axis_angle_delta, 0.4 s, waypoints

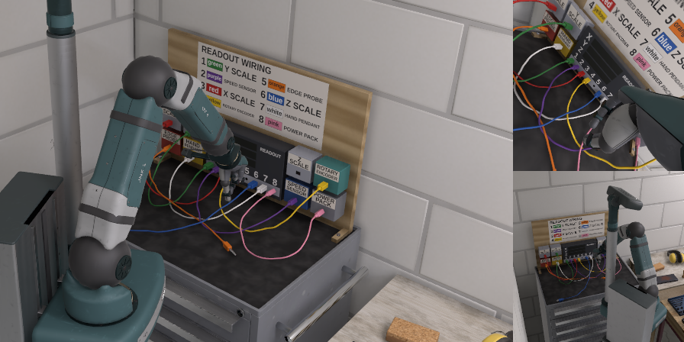R 226 532 121, 3 3 -100, 30 95 4, 6, tips 15 20 124, 20 43 118, 5 40 64. Base. Camera 471 -1155 1118, -10 87 -48, 99 15 6

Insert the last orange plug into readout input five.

position: 0.5 -3.0 -2.2; rotation: 0.04 0.56 -0.83 24.8; gripper: 0.6; thumb: 0.0 0.0 0.0; index: 0.0 0.0 0.0; middle: 0.0 0.0 0.1
base: 0.0 0.0 0.0
